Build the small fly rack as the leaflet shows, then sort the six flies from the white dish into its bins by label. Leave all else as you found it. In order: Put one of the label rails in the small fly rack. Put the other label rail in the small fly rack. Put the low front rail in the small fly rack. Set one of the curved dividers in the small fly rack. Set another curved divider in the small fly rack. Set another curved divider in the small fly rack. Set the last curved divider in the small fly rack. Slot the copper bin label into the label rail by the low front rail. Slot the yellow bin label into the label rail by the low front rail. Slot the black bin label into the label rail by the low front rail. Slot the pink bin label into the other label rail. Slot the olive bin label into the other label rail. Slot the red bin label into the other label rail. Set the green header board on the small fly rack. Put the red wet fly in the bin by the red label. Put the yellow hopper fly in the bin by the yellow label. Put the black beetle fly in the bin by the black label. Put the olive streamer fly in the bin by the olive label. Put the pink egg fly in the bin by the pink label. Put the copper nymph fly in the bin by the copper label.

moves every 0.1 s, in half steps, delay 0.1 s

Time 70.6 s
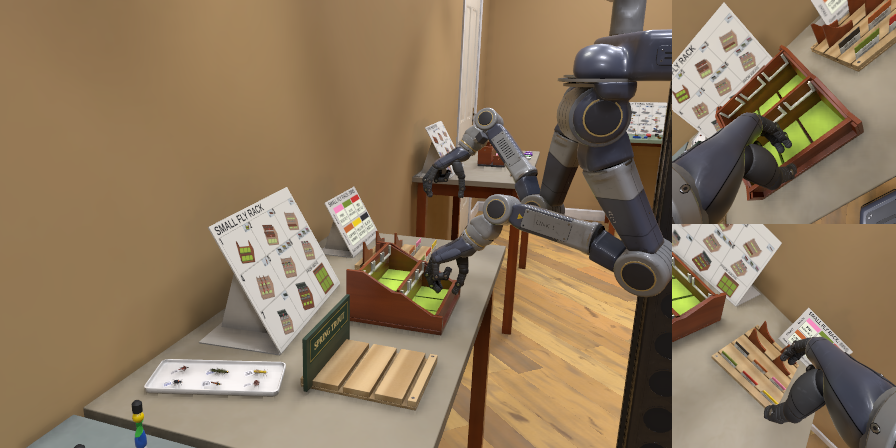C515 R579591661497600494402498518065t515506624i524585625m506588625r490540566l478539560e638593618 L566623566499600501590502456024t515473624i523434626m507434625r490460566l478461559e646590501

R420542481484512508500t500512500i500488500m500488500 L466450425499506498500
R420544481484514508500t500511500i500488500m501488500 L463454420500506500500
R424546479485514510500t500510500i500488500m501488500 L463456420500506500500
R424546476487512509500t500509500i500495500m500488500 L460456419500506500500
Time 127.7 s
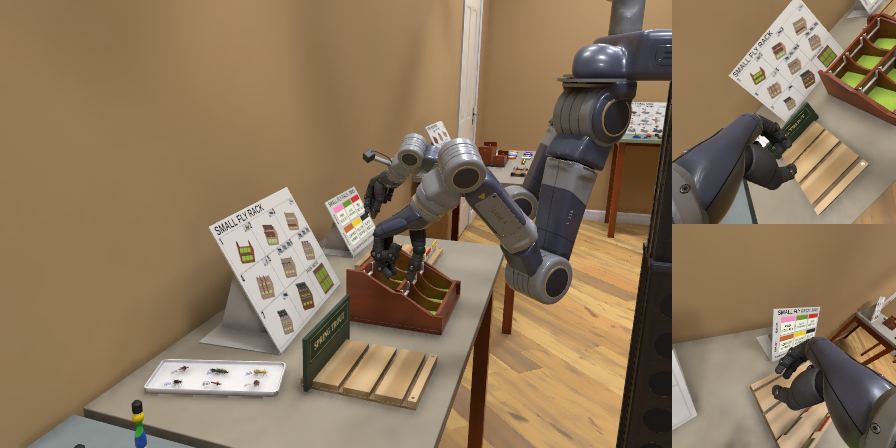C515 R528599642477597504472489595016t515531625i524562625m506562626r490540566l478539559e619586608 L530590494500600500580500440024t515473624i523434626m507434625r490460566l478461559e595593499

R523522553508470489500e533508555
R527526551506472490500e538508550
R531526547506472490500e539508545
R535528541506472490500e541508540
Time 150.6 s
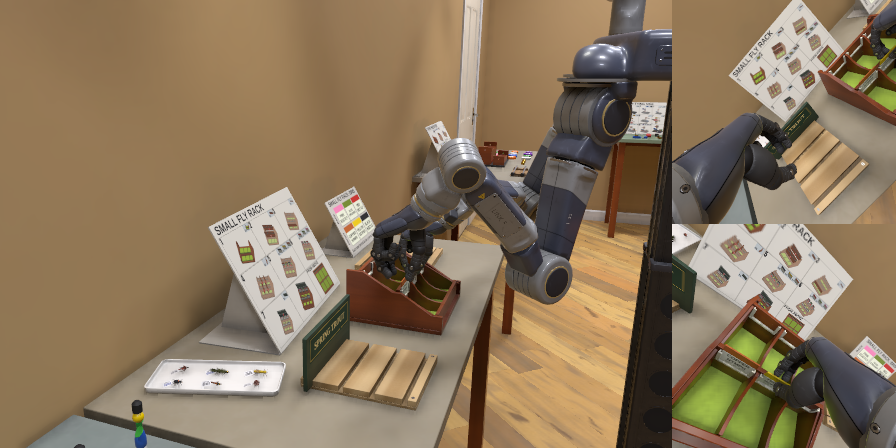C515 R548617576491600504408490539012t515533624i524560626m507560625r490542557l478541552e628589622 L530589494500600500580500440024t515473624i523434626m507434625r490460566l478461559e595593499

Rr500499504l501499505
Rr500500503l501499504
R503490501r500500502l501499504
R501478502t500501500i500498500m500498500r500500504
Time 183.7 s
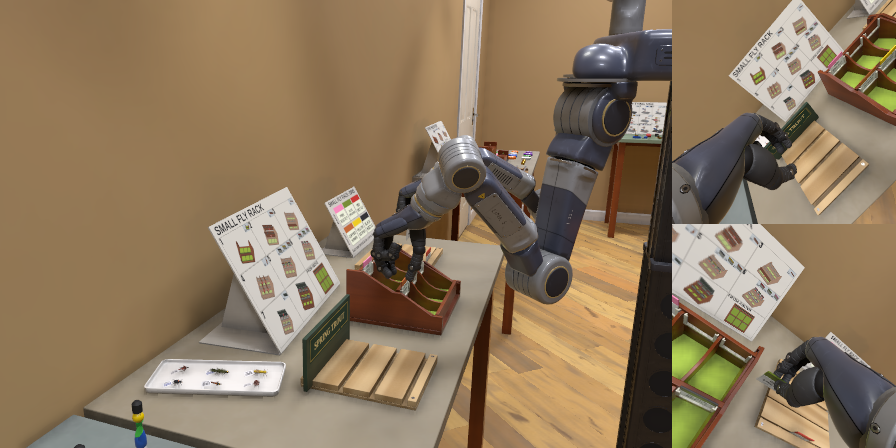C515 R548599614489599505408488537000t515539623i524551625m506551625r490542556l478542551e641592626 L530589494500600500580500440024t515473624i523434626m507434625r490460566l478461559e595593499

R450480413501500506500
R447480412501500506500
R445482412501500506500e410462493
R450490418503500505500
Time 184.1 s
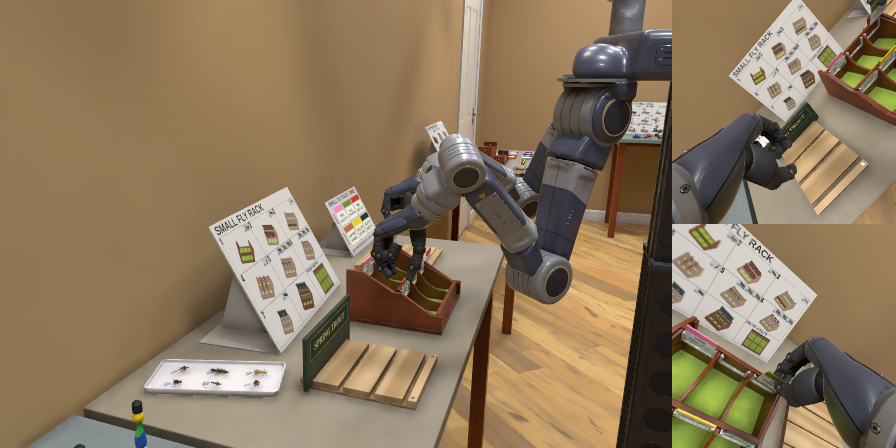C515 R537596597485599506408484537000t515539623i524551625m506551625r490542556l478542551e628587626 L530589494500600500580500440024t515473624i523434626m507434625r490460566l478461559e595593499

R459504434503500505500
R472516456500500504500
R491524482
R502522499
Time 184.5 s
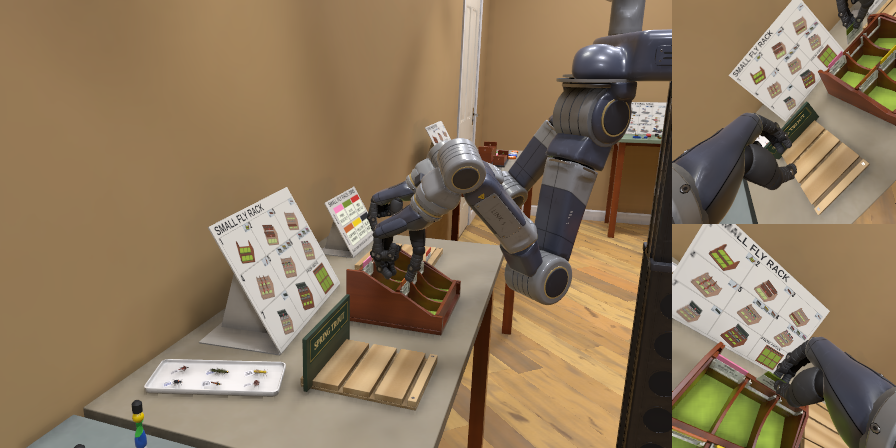C515 R529598584483598508409481537000t515539623i524551625m506551625r490542556l478542551e615581622 L529590494500600500580500440024t515473624i523434626m507434625r490460566l478461559e595593499

hold
hold
hold
hold
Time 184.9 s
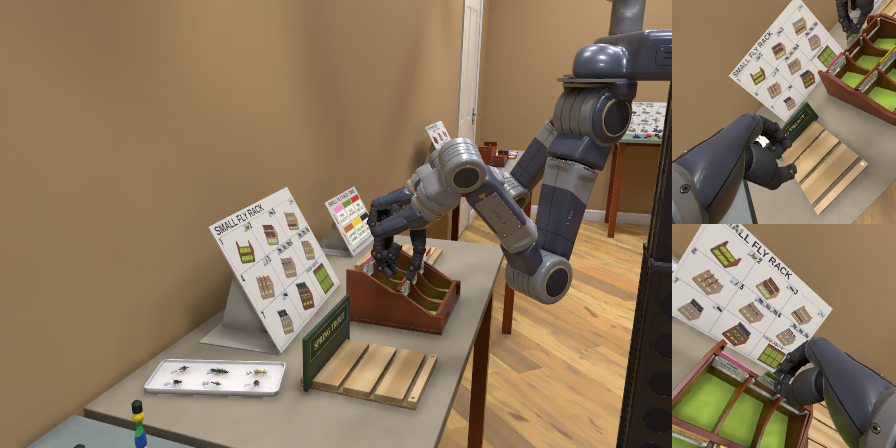C515 R529600584482598507409481537000t515539623i524551625m506551625r490542556l478542551e616582622 L530589494500600500580500440024t515473624i523434626m507434625r490460566l478461559e595593499

R503504501504500503500
R503508501505498504500
R501512502504498503500
R500512504
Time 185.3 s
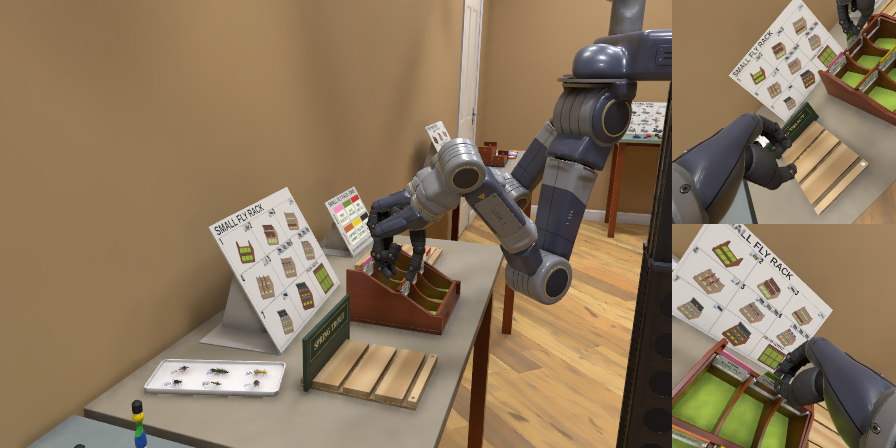C515 R529601584481598509409479536000t515539623i524551625m506551625r490542556l478542551e617583622 L530589494500600500580500440024t515473624i523434626m507434625r490460566l478461559e595593499

R497508504
R497504504
R497504504499500498500
R499506503496500493500
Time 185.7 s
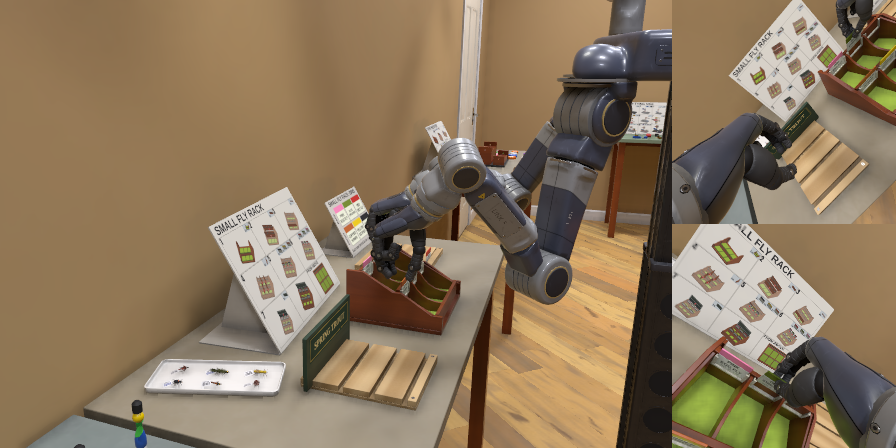C515 R528603585481598510409479536000t515539623i524551625m506551625r490542556l478542551e617583622 L530589494500600500580500440024t515473624i523434626m507434625r490460566l478461559e595593499

R499510503494500489500
R499514503496500488500
R501514502498500492500
hold
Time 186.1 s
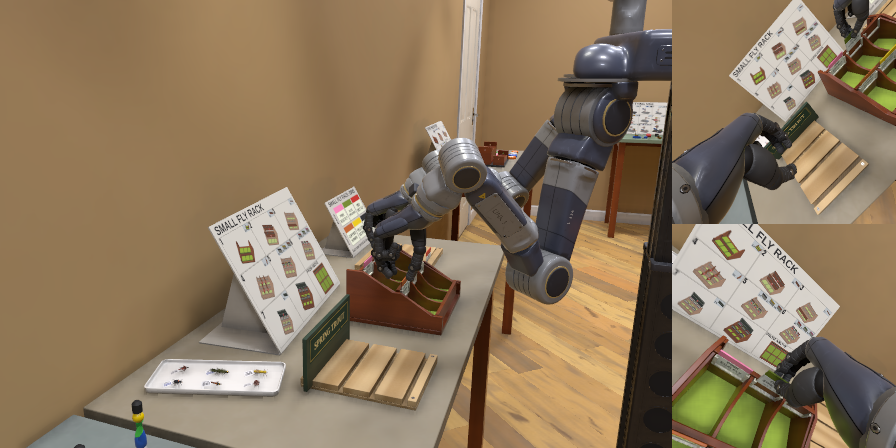C515 R527603585487599507408485536000t515540623i524552625m506552625r490542556l478542551e615581622 L530589494500600500580500440024t515473624i523434626m507434625r490460566l478461559e595593499

hold
R507504501
R509496500501502502500
R512496498505502513500
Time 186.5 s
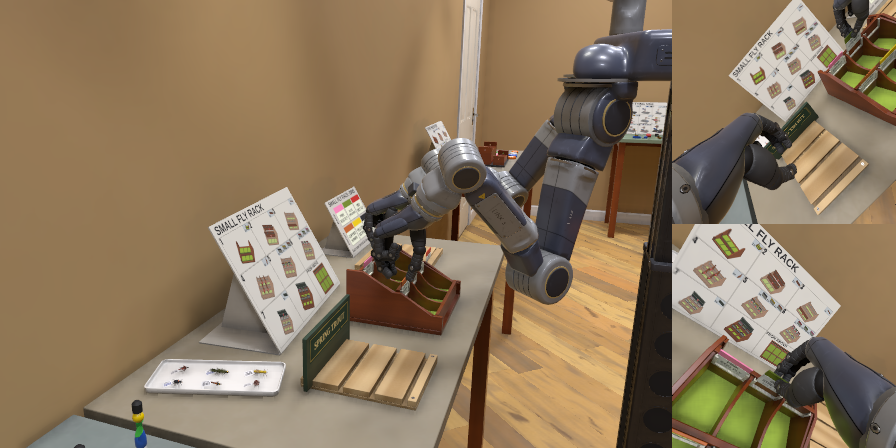C515 R527603585487599507408486536000t515540623i524552625m506552625r490542556l478542551e615581622 L530590494500600500580500440024t515473624i523434626m507434625r490460566l478461559e595593499

R516494496509500522500e528516506
R516494496509500522500e525514505
R512496498507500517500t502514495i497491496m499491495r500501499
R508498498
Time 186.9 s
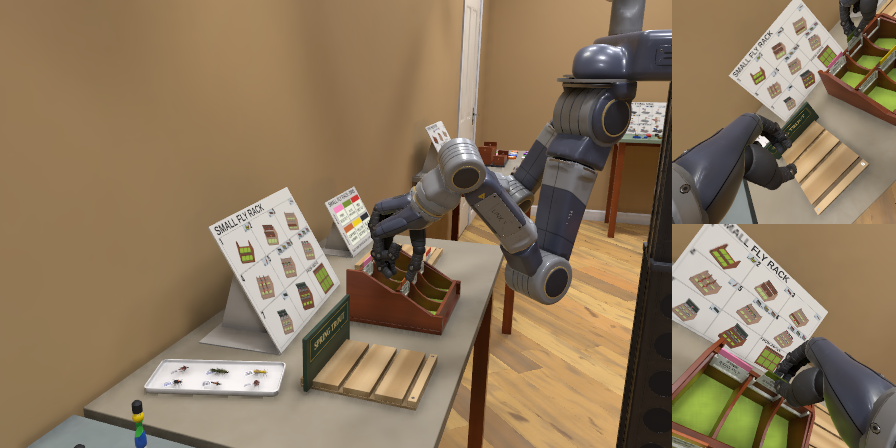C515 R529602584472595513412469535000t515540623i524552625m506552625r490542556l478542551e621585622 L530589494500600500580500440024t515473624i523434626m507434625r490460566l478461559e595593499

hold
hold
hold
hold
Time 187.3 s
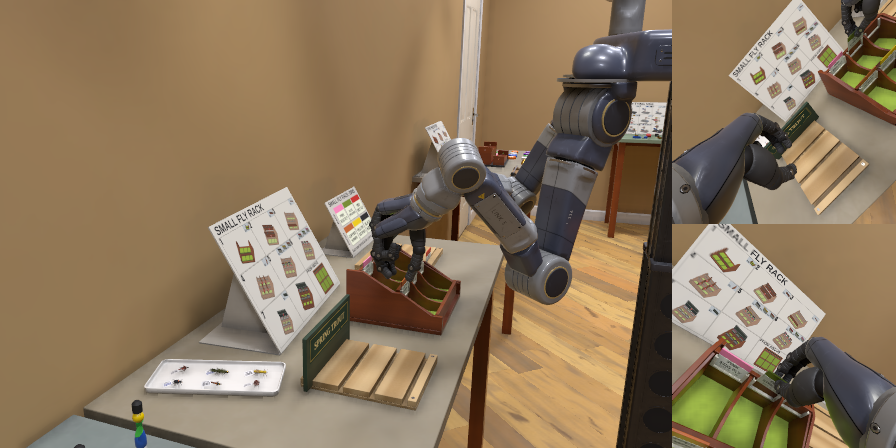C515 R529602584472595513412469535000t515539623i523552625m505551625r490543556l478542551e621585622 L530589494500600500580500440024t515473624i523434626m507434625r490460566l478461559e595593499

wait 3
R504498503
hold
hold
R503498501
hold
hold
R499496503500496500500
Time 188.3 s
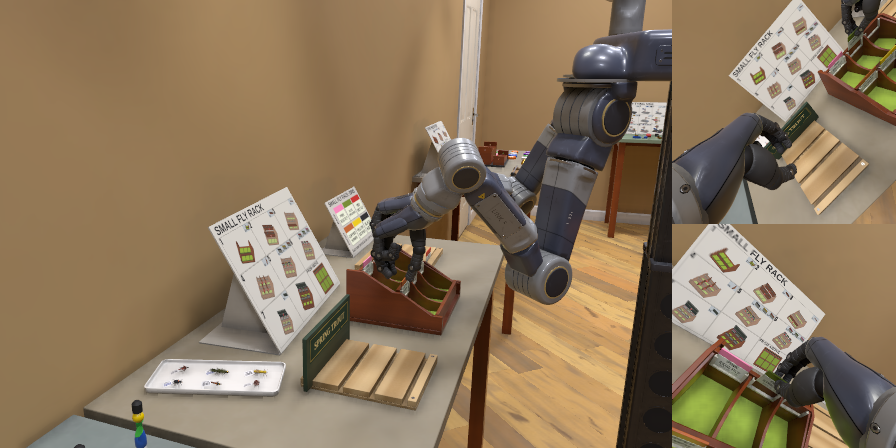C515 R530602584472595513412469535000t515539623i523552625m505551625r490543556l478542551e621585622 L530589494500600500580500440024t515473624i523434626m507434625r490460566l478461559e595593499

R496492502499492498500
R496498502
R497508504
R497510504
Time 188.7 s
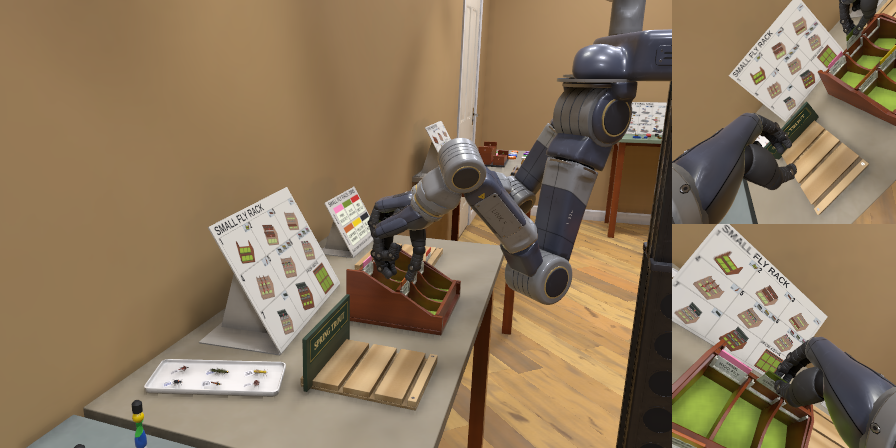C515 R528601584472595512410470532000t515539623i523552625m505551625r490543556l478542551e621585623 L530589494500600500580500440024t515473624i523434626m507434625r490460566l478461559e595593499

R497506504
R496504502498500496500
R497506504496500493500
R497506504495500491500
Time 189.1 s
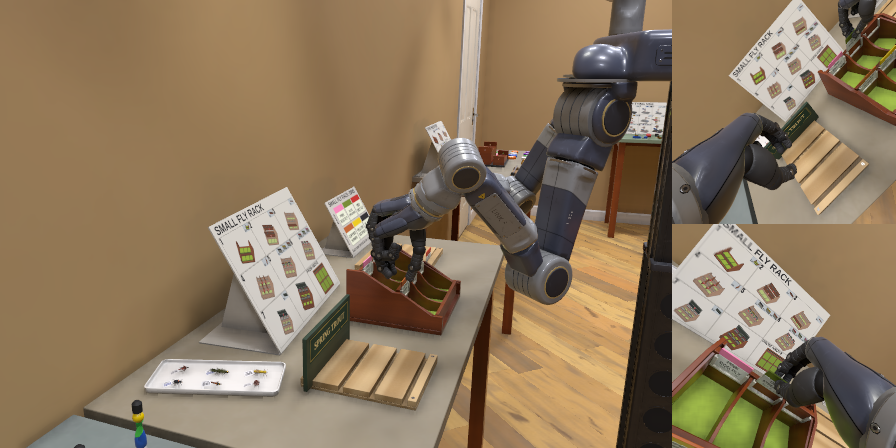C515 R527604585474596511410472532000t515539623i523552625m505551625r490543556l478542551e620584623 L530589494500600500580500440024t515473624i523434626m507434625r490460566l478461559e595593499

R497504504494500489500
R498502501
R503500501499500498500
hold
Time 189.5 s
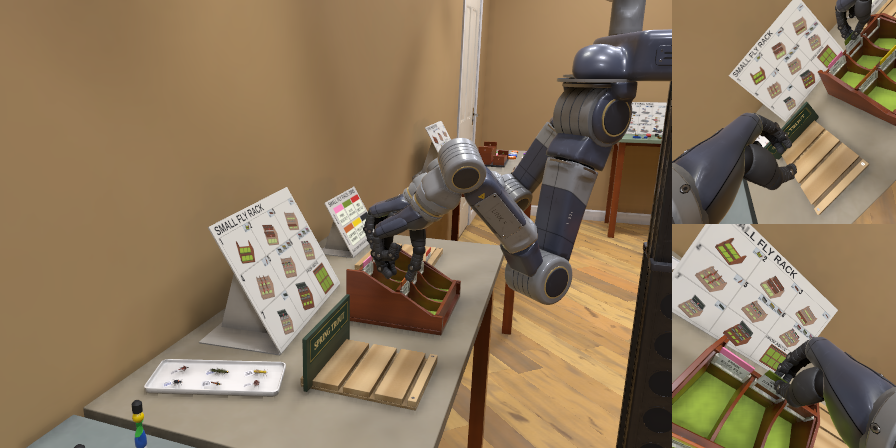C515 R527605585480598508408478533000t515539623i523552625m505551625r490543556l478542551e618583623 L530589494500600500580500440024t515473624i523434626m507434625r490460566l478461559e595593499

Rt501514495i499491497
R503500501
R501506502501500502500
R503512501502500504500
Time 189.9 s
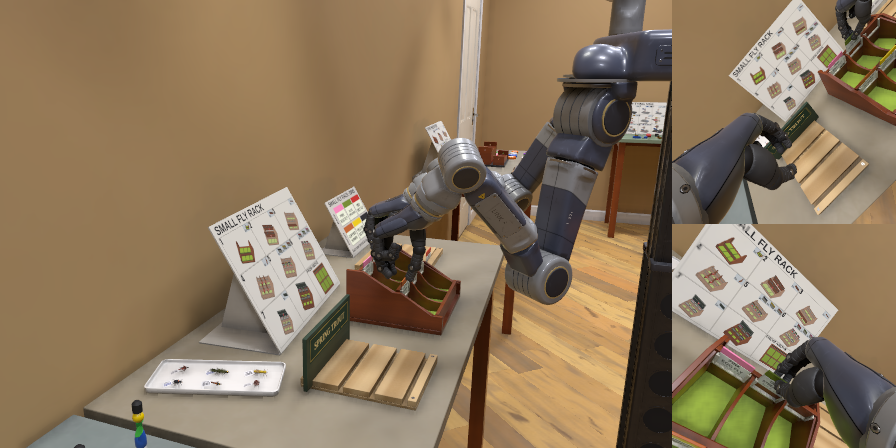C515 R527605585480598509408478533000t515539623i524552626m505551625r490543556l478542551e618583623 L530589494500600500580500440024t515473624i523434626m507434625r490460566l478461559e595593499

R503514501
R503514501
R503512501
R503508501t501511496i498493497m500494497
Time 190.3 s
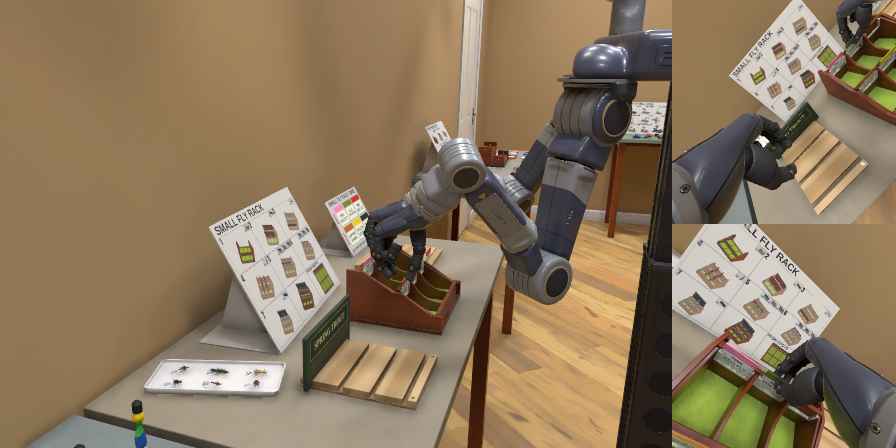C515 R527608585479597509408477533000t515539623i524551626m505551625r490543556l478542551e620584622 L530589494500600500580500440024t515473624i523434626m507434625r490460566l478461559e595593499

Rt500504499i499498499m500498499
R503500501t500499500i500501500m500501500
Rt500498500i500502500m500502500
R503500501t500497500i500503500m500503500
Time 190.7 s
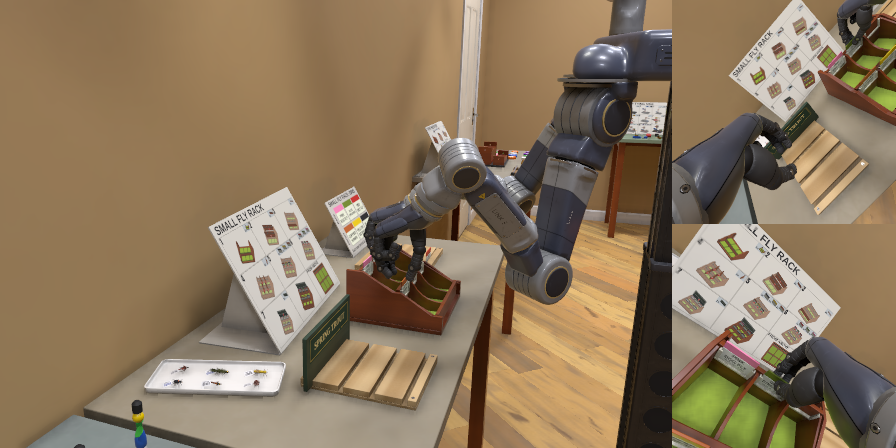C515 R527608585479597509409477533000t515538624i524553626m505553625r490543556l478542551e620585622 L530589494500600500580500440024t515473624i523434626m507434625r490460566l478461559e595593499

Rt500496500i500504500m500504500
Rt500490500i500511500m500510500r500498504l500498504
Rt500493501r500499504l500499503
Rt500497501m501507500r500498507l501498506
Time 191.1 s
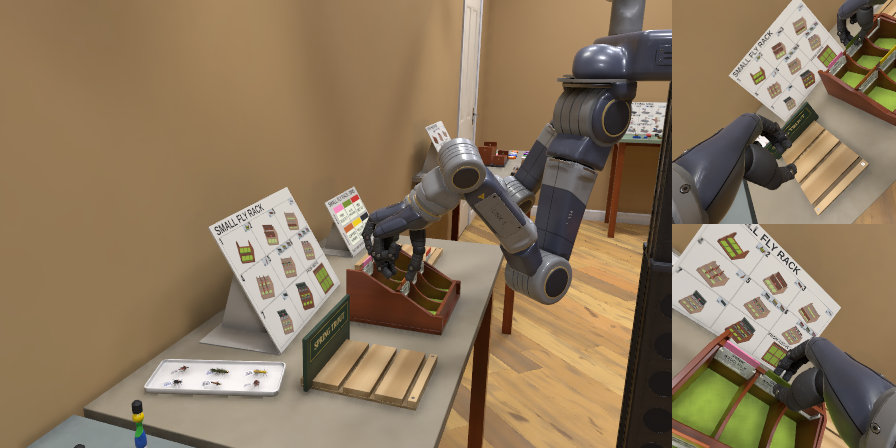C515 R527609585479597509408477533014t515531624i524560626m505560625r490542558l478540553e620585622 L530589494500600500580500440024t515473624i523434626m507434625r490460566l478461559e595593499

Ri499502500
R503494501t500501500r500500504l500500503
R503482501r500500502l500500502
R506472508t500503500i500499500m500499500r500500503l500500502
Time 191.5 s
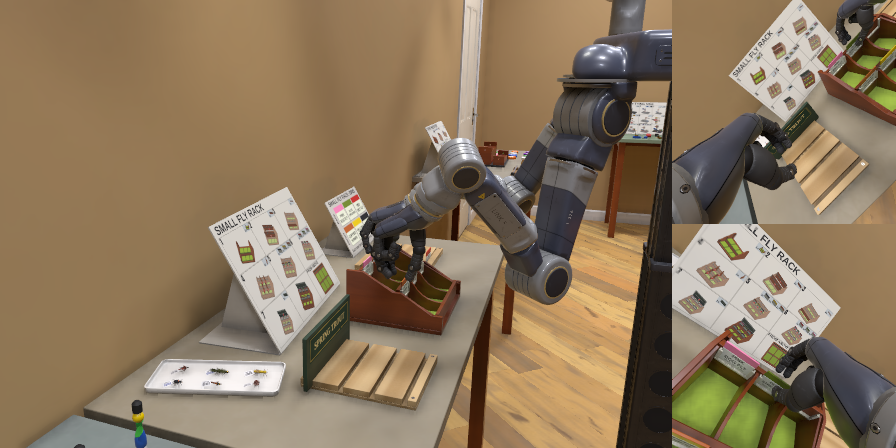C515 R527608585479597509408477533020t515530625i524564626m506564625r490541564l478539558e620585622 L530589494500600500580500440024t515473624i523434626m507434625r490460566l478461559e595593499

R518464527499500498500t500508498i500497499m500497499r500500501l501500501
R532468549498500496500t500502500i500499500m500499500r500500501l501500501e525506526
R546488571498500496500t500499500i500499500m500499500e552516527
R553506585497502495500
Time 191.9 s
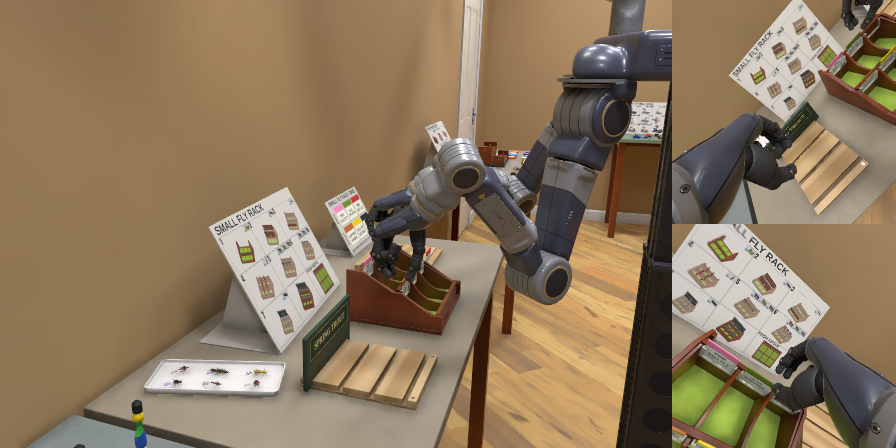C515 R533602595481598508408479533014t515533624i524563625m506563625r490541566l479539559e626586627 L530589494500600500580500440024t515473624i523434626m507434625r490460566l478461559e595593499

R555512588497502495500
R554514587499500494500
R552514586499500494500
R553516588497502495500
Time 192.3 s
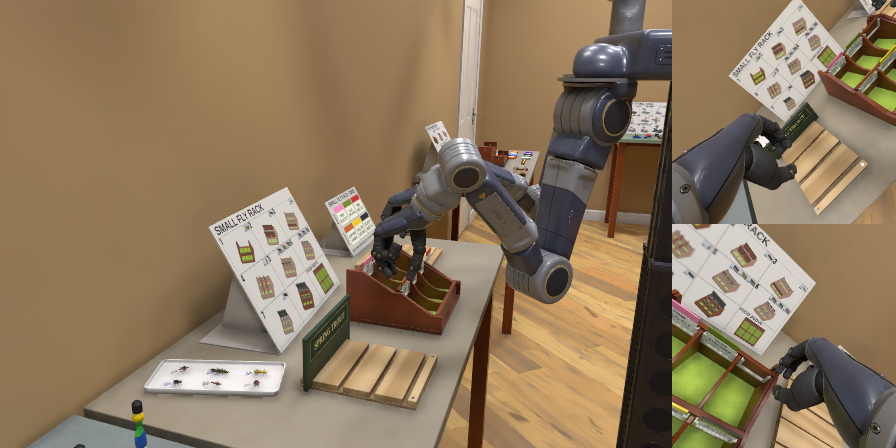C515 R545605614485599507407483534016t515532624i524562625m506562625r490541566l479539560e644592625 L530589494500600500580500440024t515473624i523434626m507434625r490460566l478461559e595593499

R553514589497502495500e561516470
R555512588497502495500e550512467
R557514588499502494500e540508464
R554516587
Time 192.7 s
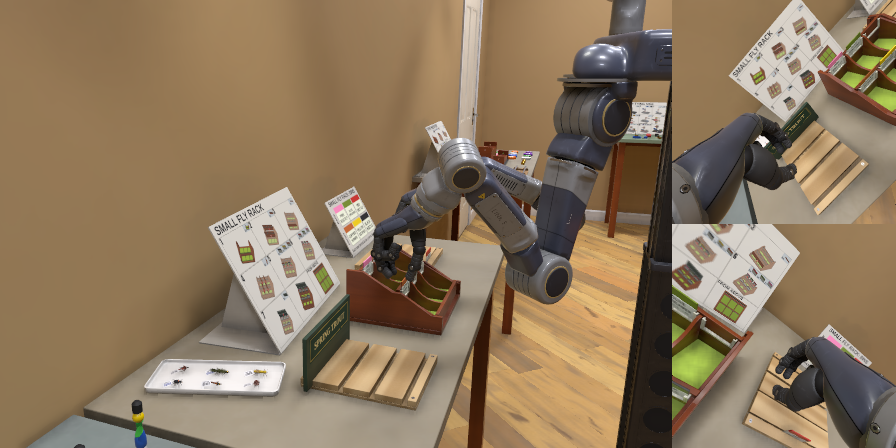C515 R557608634489599505407488536016t515532624i524562625m506562625r490541566l479539560e656595616 L530589494500600500580500440024t515473624i523434626m507434625r490460566l478461559e595593499

R553518588499500494500
R552522586497500495500
R551530584497502495500
R544542572
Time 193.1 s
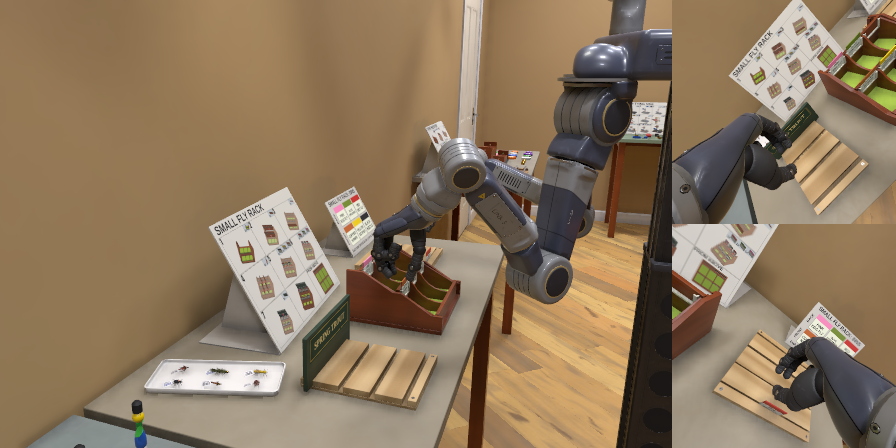C515 R566612650492600503407491536016t515532624i524562625m506562625r490541566l479539560e659596612 L530589494500600500580500440024t515473624i523434626m507434625r490460566l478461559e595593499

R530558545501500497500
R516562518501500497500
R506548503
R503528501
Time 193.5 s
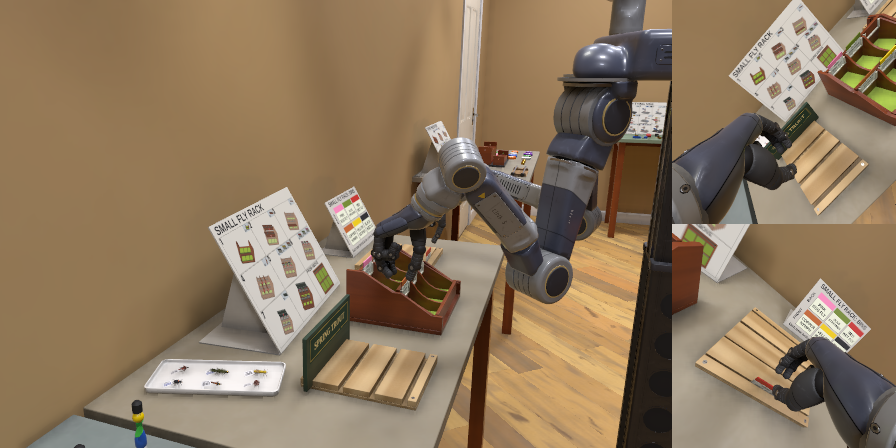C515 R572625659494600502407494536016t515532624i524562625m506562625r490541566l479539560e660596607 L530589494500600500580500440024t515473624i523434626m507434625r490460566l478461559e595593499

hold
R502502499
hold
hold
hold
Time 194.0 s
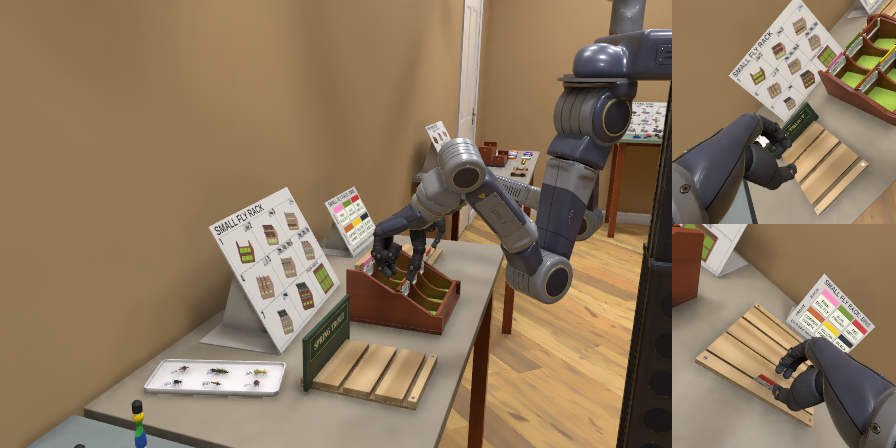C515 R572627659494600503407493537016t515532624i524562625m506562625r490541566l479539560e660596605 L530589494500600500580500440024t515473624i523434626m507434625r490460566l478461559e595593499

hold
R502498499
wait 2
R501508497
R499516498
R500518500498502501500
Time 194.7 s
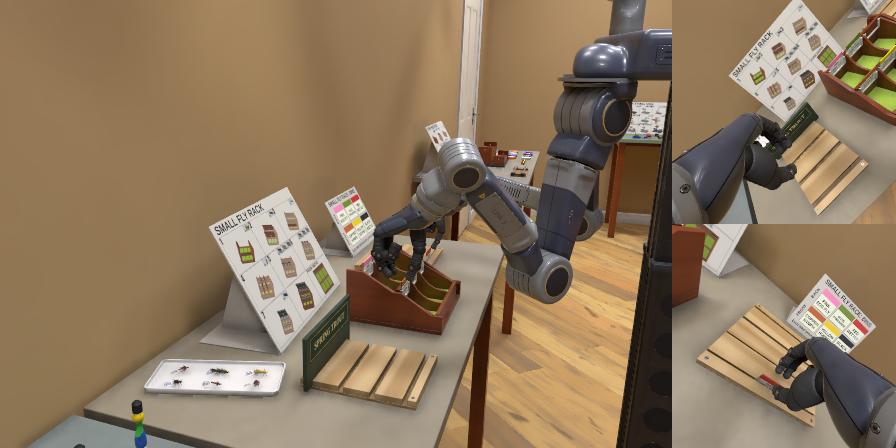C515 R572628658494600503407493537016t515532624i524562625m506562625r490541566l479539560e660596605 L530589494500600500580500440024t515473624i523434626m507434625r490460566l478461559e595593499

R502516499t500504500i500496500m500496500
R502512499i500495500
R502506499t500504500i500495500m500495500
R502502499t500504500i500495500m500495500
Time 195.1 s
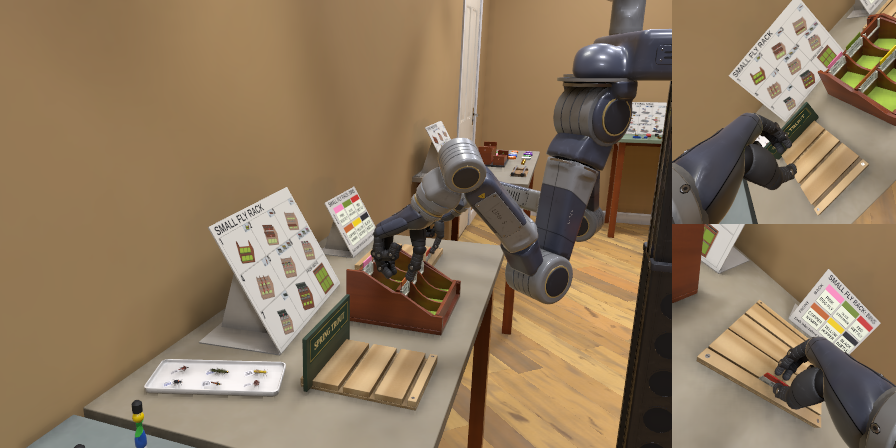C515 R571632658494600502408493537008t515535624i524558625m506558625r490541566l479539560e660596604 L530589494500600500580500440024t515473624i523434626m507434625r490460566l478461559e595593499

Rt500504500i500495500m500495500
Rt500504500i500495500m500495500
Rt500504500i500495500m500495500
Rt500503499i500498499m500499499
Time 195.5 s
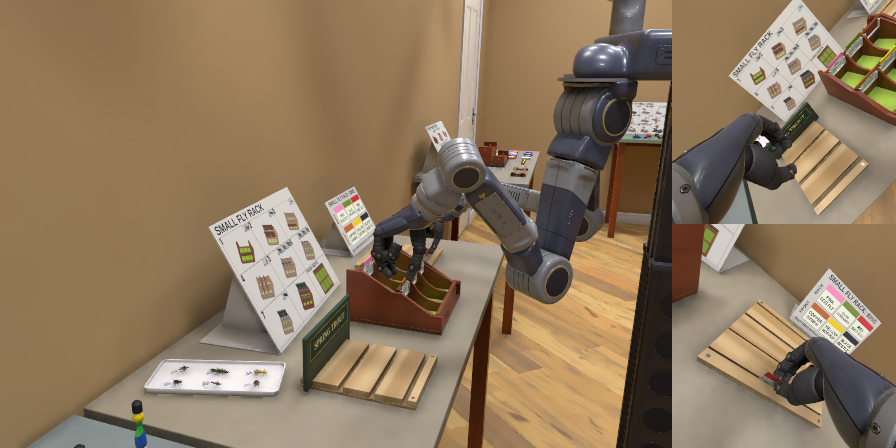C515 R571632658494600502407493537000t515538625i524553626m506554626r490541566l479539560e660596604 L530589494500600500580500440024t515473624i523434626m507434625r490460566l478461559e595593499

Rt501510497i499496498m500497498r500500498l500500498
R503498501t502516493i498494496m499495496r500500497
R503488501t502517493i498493497m499493496l500500497
R502474499i498491497m499492496r500500497
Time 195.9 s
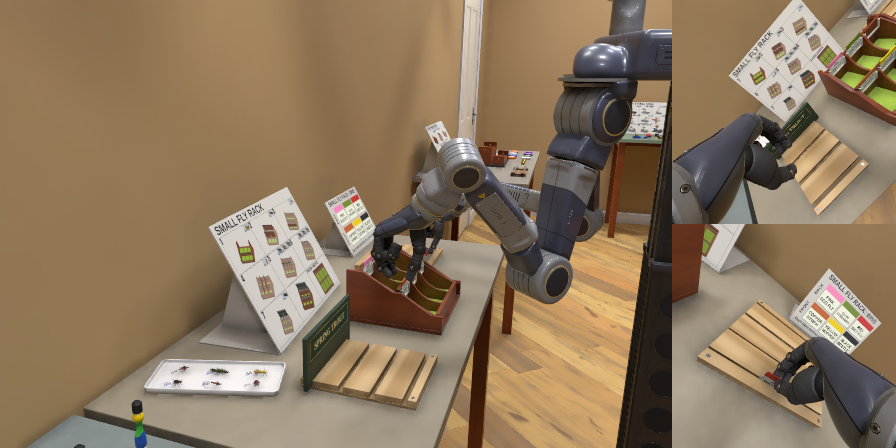C515 R571631658494600502407494537000t515540624i524553625m506553625r490541564l479539558e660596604 L530589494500600500580500440024t515473624i523434626m507434625r490460566l478461559e595593499

R502454499r500500497l501500498
R498438496l501501498
R490428480501500502500r500500497l501501498
R480426458l500500498
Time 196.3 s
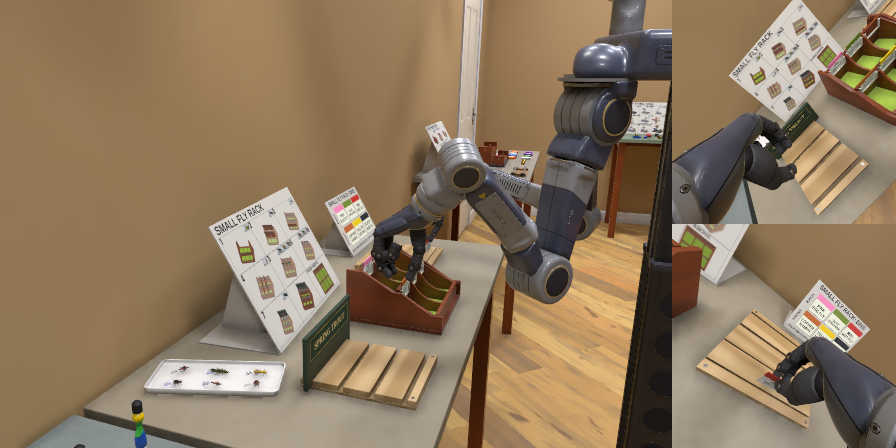C515 R571620658494600503408493537000t515540624i524552625m506553625r491540561l479540555e660596607 L530589494500600500580500440024t515473624i523434626m507434625r490460566l478461559e595593499

R468436438502500504500r499500497l500500498
R457448423503500505500e491496539
R453458419e485496544
R454462420500500504500r500501499l500501499e472492546
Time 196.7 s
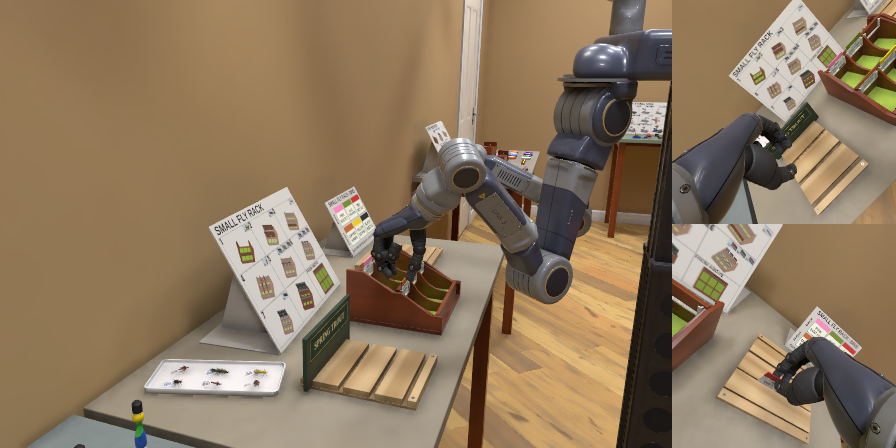C515 R561606641491599504408490537000t515540624i524552625m506553625r490540558l479540553e657595616 L530589494500600500580500440024t515473624i523434626m507434625r490460566l478461559e595593499

R452466417501498506500e463490546
R451468415501500506500e451486548
R449470416501500506500r500501499l500501499e436482547
R448470419501500506500e427478538
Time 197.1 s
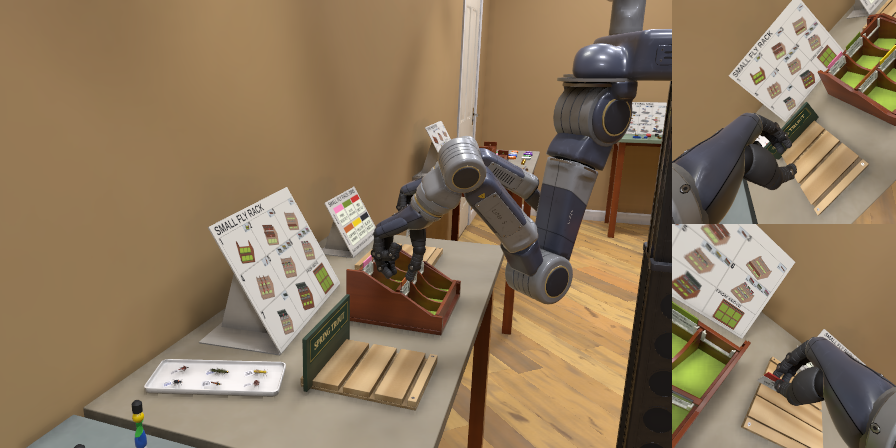C515 R551600625487599505408486537000t515540624i524552625m506553625r490541557l479541552e650593624 L530589494500600500580500440024t515473624i523434626m507434625r490460566l478461559e595593499

R449472416501500506500e421474526
R451476415501500506500r500502499e421472512
R459492426501500506500e436478499
R470508443
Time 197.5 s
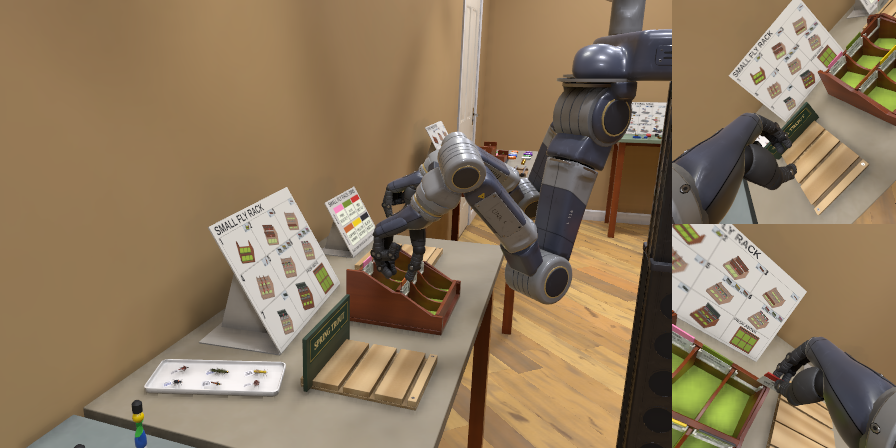C515 R539595606483598507409481537000t515540624i524552625m506553625r490543556l478542551e633588630 L530589494500600500580500440024t515473624i523434626m507434625r490460566l478461559e595593499

R486520469
R499524494
R504518503
hold
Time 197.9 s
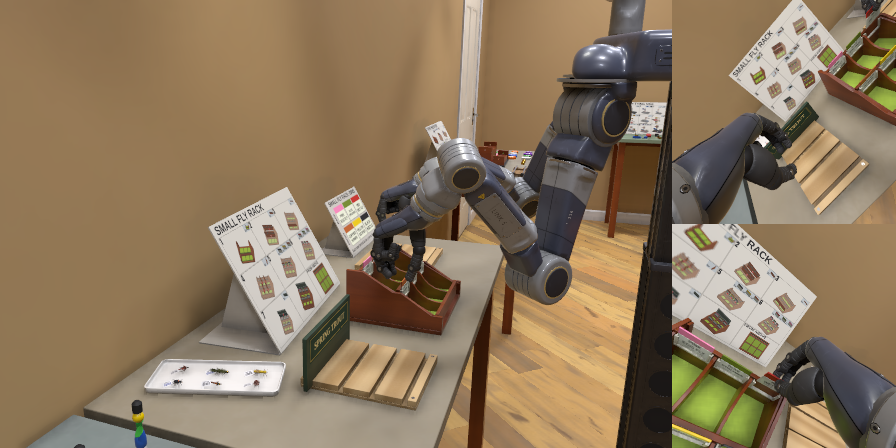C515 R536599601482598507409481537000t515540624i524552626m506553625r490543556l478542551e628587628 L530589494500600500580500440024t515473624i523434626m507434625r490460566l478461559e595593499

hold
hold
R504502503501502506500i497491496
R502506504502504508500
R502510504501504506500
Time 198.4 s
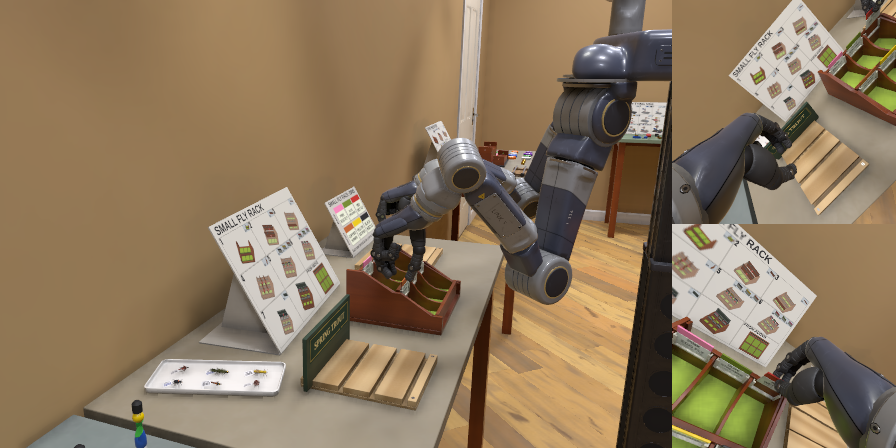C515 R536600601479598507410478537000t515540624i524552625m506553625r490543556l478542551e631588627 L529589494500600500580500440024t515473624i523434626m507434625r490460566l478461559e595593499

R499512503501502502500
R497510504
R496504505
R496504505498500496500
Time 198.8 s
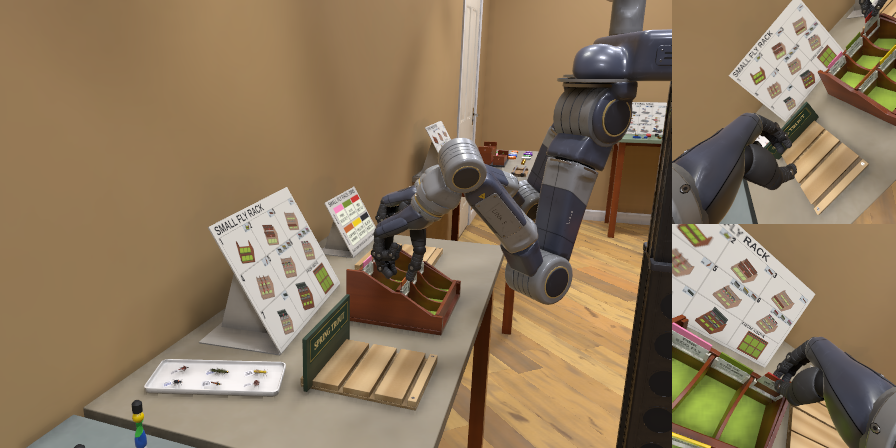C515 R535602601478597508411477539000t515540624i524552625m506553625r490543556l478542551e631588627 L530589494500600500580500440024t515473624i523434626m507434625r490460566l478461559e595593499

R497506504496500493500
R498506501495500491500
R499506503497500490500
R501504502498500492500
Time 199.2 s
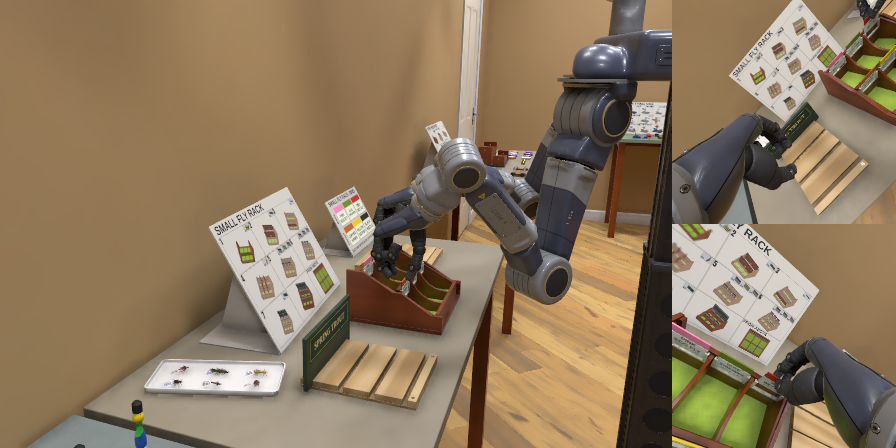C515 R534604602483598506410482539000t515540624i524552625m506553625r490543556l478542551e629587628 L530589494500600500580500440024t515473624i523434626m507434625r490460566l478461559e595593499

hold
hold
hold
hold
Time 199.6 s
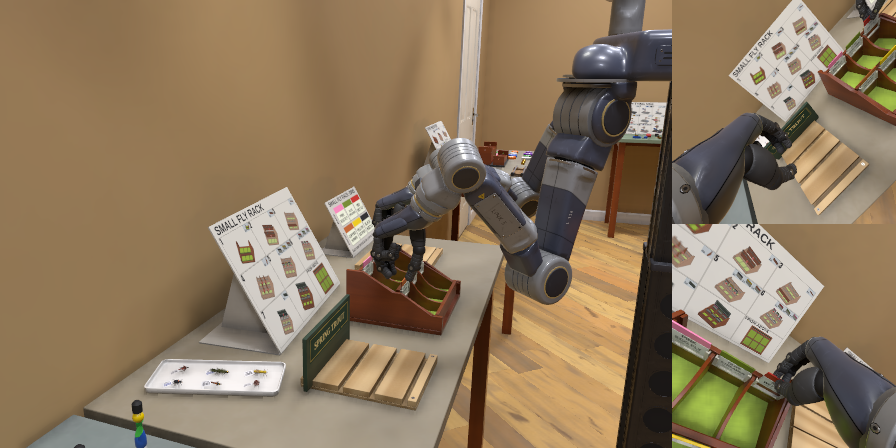C515 R534604602486599505409485539000t515540624i524552625m506553625r490543556l478542551e628587628 L530589494500600500580500440024t515473624i523434626m507434625r490460566l478461559e595593499

hold
hold
R504498503
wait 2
R503500501
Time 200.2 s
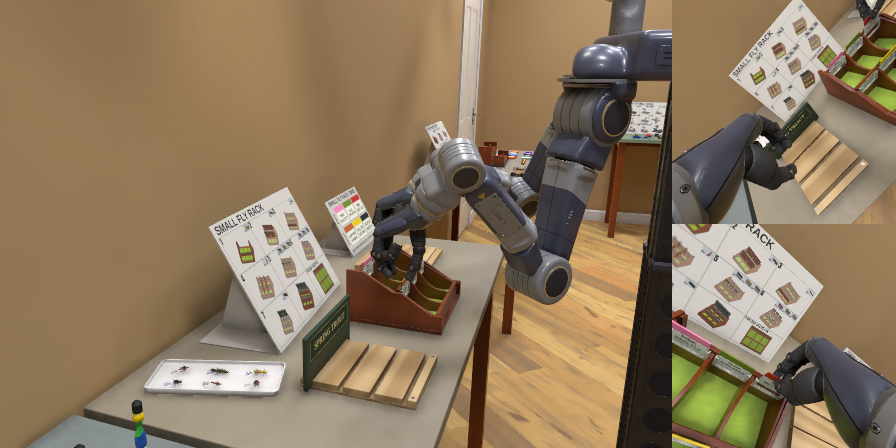C515 R534604602486599505409485539000t515540624i524552625m506553625r490543556l478542551e628587628 L530589494500600500580500440024t515473624i523434626m507434625r490460566l478461559e595593499

hold
R500504500501500497500
R500506500502502495500
R500510500
R502512499
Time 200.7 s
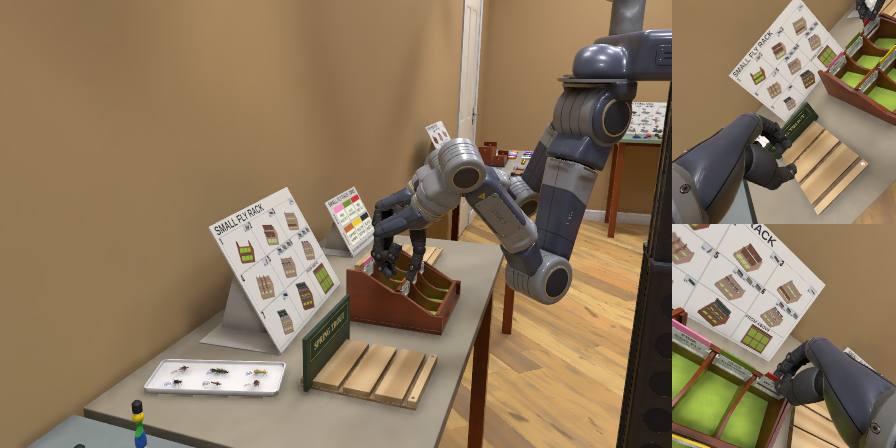C515 R534605602489599506409487540000t515540624i524552625m506553625r490543556l478542551e626586628 L530589494500600500580500440024t515473624i523434626m507434625r490460566l478461559e595593499

R504512500
R505510502t502512496i498493497m500494497
R503504501t501504499i499498499m500498499
R503498501t500499500i500501500m500501500
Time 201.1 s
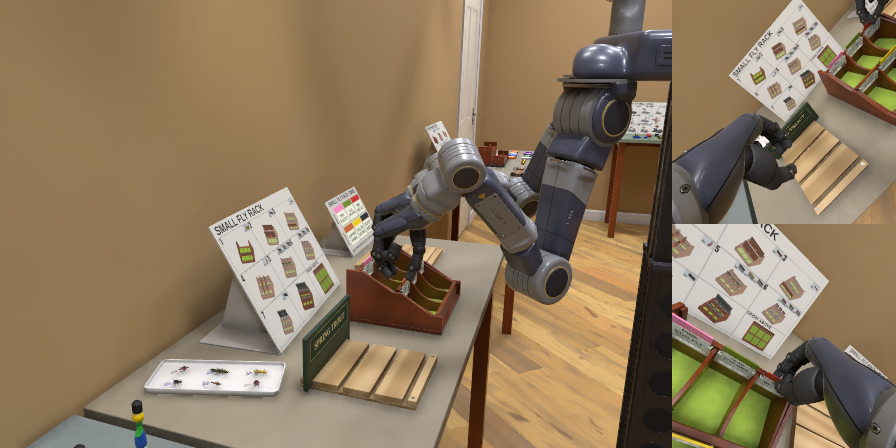C515 R534608602489599506409487540000t515540624i524552625m506553625r490543556l478542551e628587627 L530589494500600500580500440024t515473624i523434626m507434625r490460566l478461559e595593499

Rt500498500i500502500m500502500
Rt500497500i500503500m500503500
Rt500496500i500504500m500504500
Rt500492500i500510500m500509500r500498504l501498502
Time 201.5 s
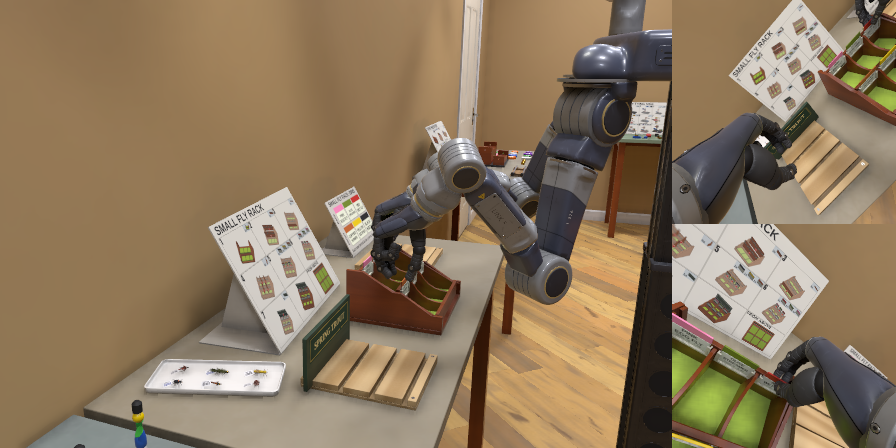C515 R534608602489599506409487540002t515537624i524554625m507555625r490543556l478542551e627587627 L530589494500600500580500440024t515473624i523434626m507434625r490460566l478461559e595593499

Rl500499503
R502498499r500498507l501498506
R502496499r500499504 L501498502t500499500i500501500
R501486502r500500504l500500502 L496490505500498500500
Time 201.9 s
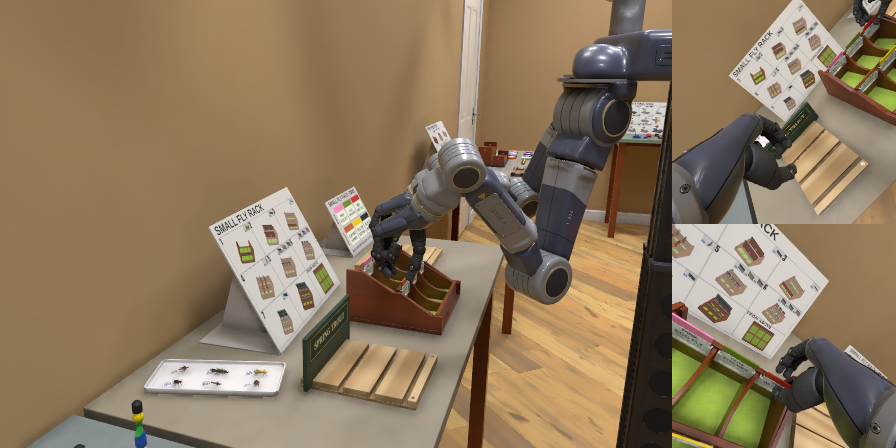C515 R534608602489599506409487540018t515530624i524564625m507564625r490541560l478540554e627587627 L530589494500600500580500440024t515473624i523434626m507434625r490460566l478461559e595593499

R504474503500498500500t500497500i500502500m500502500r500500502l500500502 L486486507501496502500
R518460513499496498500r500500502 L462500518501492502500
R537450528499496498500r500500502e513498520 L440518527502486504500
R559456548498492496500l500500501 L427532533502482504500
